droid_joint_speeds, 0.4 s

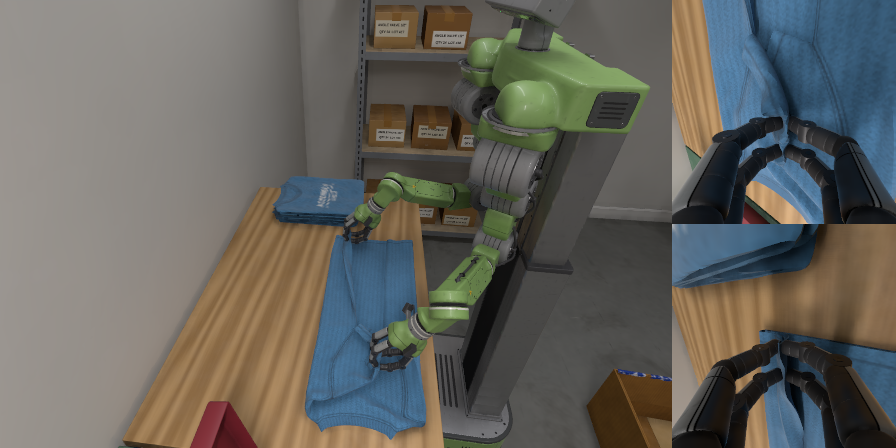R joints -14 -33 22 115 147 88 -12, 424 -140 33, 53 1 -85, -85 -2 -53, 0, tips 19 -10 146, 18 4 143, -18 7 144, -18 -8 145. L joints 61 -44 24 121 59 -102 -26, 297 347 39, 53 1 -85, -84 -3 -53, 0, tips 19 9 144, 18 -8 144, -18 -8 144, -18 8 144. Torso joints 731. Base. Camera 320 917 868, 12 -80 -59, -99 -14 0

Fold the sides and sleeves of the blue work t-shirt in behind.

[0.00, 0.01, 0.00, -0.01, -0.01, 0.01, 0.00, 1.00, 0.000, 0.000, 0.000, 0.000, 0.000, 0.000, 0.000, 0.000, 0.000, 0.000, 0.000, 0.000, -0.02, 0.01, 0.00, -0.01, -0.01, 0.01, 0.01, 1.00, 0.000, 0.000, 0.000, 0.000, 0.000, 0.000, 0.000, 0.000, 0.000, 0.000, 0.000, 0.000, 0.000, 0.000, 0.000, 0.000]
